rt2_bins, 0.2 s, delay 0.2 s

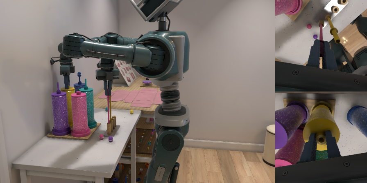R 553 -49 242, 1 1 -100, 24 -97 -1, 20. L 297 31 235, 0 1 -100, -86 -50 -1, 7. Base. Camera -74 1303 587, 16 -95 -25, -99 -17 0

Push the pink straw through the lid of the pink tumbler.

0 128 128 129 128 128 128 234 128 128 128 128 128 128 255 128 128 128
